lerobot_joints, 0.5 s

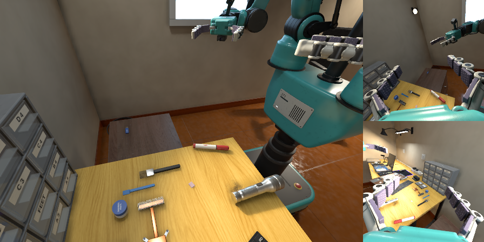R joints 15 21 163 85 64 97, 510 -65 1114, 65 76 -8, 75 -65 -8, 116. L joints 38 15 148 84 97 85, 445 183 1154, 51 -85 -10, -86 -50 -7, 116. Torso joints 171. Camera 768 431 1228, -25 -73 -64, -96 29 4
{"right_j1.pos": 14.5, "right_j2.pos": 21.2, "right_j3.pos": 163.0, "right_j4.pos": 85.2, "right_j5.pos": 64.1, "right_j6.pos": 96.9, "right_grip.pos": 100, "left_j1.pos": 38.2, "left_j2.pos": 14.5, "left_j3.pos": 148.3, "left_j4.pos": 84.0, "left_j5.pos": 97.4, "left_j6.pos": 84.9, "left_grip.pos": 100, "t1.pos": 171.1}

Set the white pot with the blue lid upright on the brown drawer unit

{"right_j1.pos": 14.5, "right_j2.pos": 22.9, "right_j3.pos": 164.9, "right_j4.pos": 85.2, "right_j5.pos": 64.1, "right_j6.pos": 96.9, "right_grip.pos": 100, "left_j1.pos": 38.3, "left_j2.pos": 15.8, "left_j3.pos": 150.0, "left_j4.pos": 84.0, "left_j5.pos": 97.5, "left_j6.pos": 84.9, "left_grip.pos": 100, "t1.pos": 120.5}
